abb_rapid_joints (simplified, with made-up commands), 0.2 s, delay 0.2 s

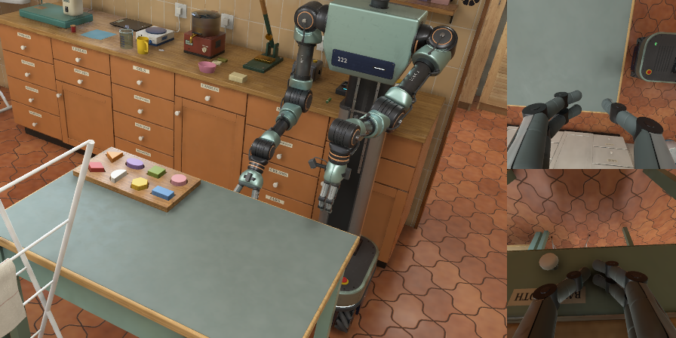R joints -2 -1 81 -1 -38 -91, 545 -231 740, 65 0 -76, -1 100 0, 2, tips 0 -10 146, 12 9 147, -12 9 145. L joints 46 -15 57 -11 -101 9, 637 101 952, 5 0 -100, -100 0 -5, 28, tips 0 24 146, 12 -22 146, -12 -22 146. Torso joints 782. Base. Camera 1891 397 1811, -78 -34 -52, -45 89 9
T_ROB_R: MoveAbsJ [-2.0,-0.9,80.8,-0.8,-38.4,-90.6], v10, fine, tool0;
T_ROB_R: g_MoveTo 2.2;
T_ROB_R: Set_thumb [0.0,-10.2,145.6];
T_ROB_R: Set_index [11.5,9.5,146.7];
T_ROB_R: Set_middle [-11.5,8.6,145.4];
T_ROB_L: MoveAbsJ [46.3,-15.1,56.8,-10.9,-100.8,8.6], v10, fine, tool0;
T_ROB_L: g_MoveTo 28.3;
T_ROB_L: Set_thumb [0.0,23.6,145.6];
T_ROB_L: Set_index [11.5,-21.8,146.1];
T_ROB_L: Set_middle [-11.5,-21.8,146.4];
Set_torso [781.5];
Set_base [0.0,0.0,0.0];

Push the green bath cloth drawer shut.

T_ROB_R: MoveAbsJ [-4.6,-0.9,84.0,-0.8,-38.1,-90.4], v80, fine, tool0;
T_ROB_R: g_MoveTo 8.2;
T_ROB_R: Set_thumb [0.0,-10.3,145.8];
T_ROB_R: Set_index [11.5,9.6,147.2];
T_ROB_R: Set_middle [-11.5,20.6,150.4];
T_ROB_L: MoveAbsJ [46.1,-15.2,57.3,-11.0,-101.0,8.6], v10, fine, tool0;
T_ROB_L: g_MoveTo 28.2;
T_ROB_L: Set_thumb [0.0,23.4,145.5];
T_ROB_L: Set_index [11.5,-21.7,146.2];
T_ROB_L: Set_middle [-11.5,-22.2,146.6];
Set_base [0.3,0.0,0.0];
